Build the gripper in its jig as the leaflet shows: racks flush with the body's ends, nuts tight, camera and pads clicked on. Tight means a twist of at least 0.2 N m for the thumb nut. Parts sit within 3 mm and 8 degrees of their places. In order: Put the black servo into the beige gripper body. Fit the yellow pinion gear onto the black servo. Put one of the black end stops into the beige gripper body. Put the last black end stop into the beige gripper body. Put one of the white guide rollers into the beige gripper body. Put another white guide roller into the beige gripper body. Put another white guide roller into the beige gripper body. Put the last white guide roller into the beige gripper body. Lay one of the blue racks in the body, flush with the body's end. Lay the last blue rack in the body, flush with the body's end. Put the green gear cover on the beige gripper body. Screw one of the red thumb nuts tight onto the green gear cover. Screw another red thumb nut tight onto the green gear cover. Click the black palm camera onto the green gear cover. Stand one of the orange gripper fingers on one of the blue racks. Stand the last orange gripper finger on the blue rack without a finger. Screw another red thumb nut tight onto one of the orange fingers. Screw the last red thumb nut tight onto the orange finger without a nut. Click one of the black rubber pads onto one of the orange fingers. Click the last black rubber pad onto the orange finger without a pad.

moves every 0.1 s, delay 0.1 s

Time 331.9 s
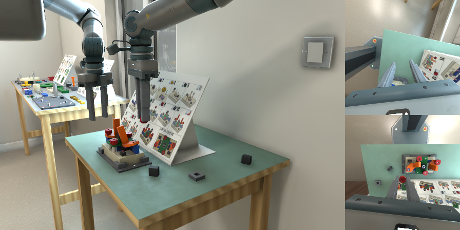C514 R475554447500600500457500590024e539459402 L428569503500600500558500581050e402468575

R490509504
R496507500
R499505499
hold
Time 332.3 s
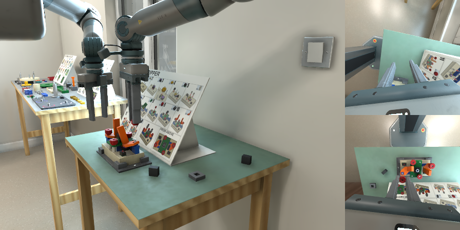C514 R471557449500600500457500590024e538462405 L428569503500600500558500581050e402468575

hold
R499500499
hold
hold
hold
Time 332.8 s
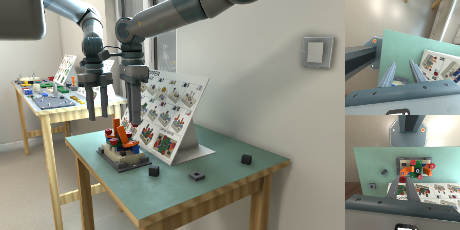C514 R471558449500600500456500590024e538462405 L428569503500600500558500581050e402468575

hold
R500500498 L500499498
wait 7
R500502499
R499506499
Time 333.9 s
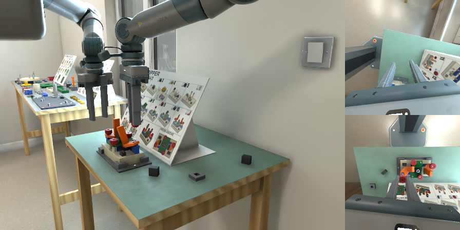C514 R471558449500600500457500590024e538463405 L429569503500600500558500581050e402468575

R499513498
R498518498
R498520498
R498519498500499499500
